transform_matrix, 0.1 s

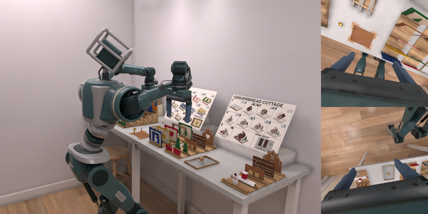R 133 -480 307, 0 0 -100, 0 100 0, 110. L 396 101 247, 0 -1 -100, 15 -99 1, 110. Base. Camera -619 -1310 574, 61 77 -20, 79 -61 3
right matrix: -1.000 -0.001 0.000 0.133 -0.001 1.000 -0.002 -0.480 0.000 -0.002 -1.000 0.307; gripper: 0.110
left matrix: 0.989 0.148 0.002 0.396 0.148 -0.989 -0.005 0.101 0.001 0.005 -1.000 0.247; gripper: 0.110
base: 0.000 0.000 0.000

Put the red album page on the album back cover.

right matrix: -1.000 -0.001 0.000 0.134 -0.001 1.000 -0.002 -0.480 0.000 -0.002 -1.000 0.307
left matrix: 0.954 0.301 0.003 0.399 0.301 -0.954 -0.005 0.108 0.001 0.006 -1.000 0.243
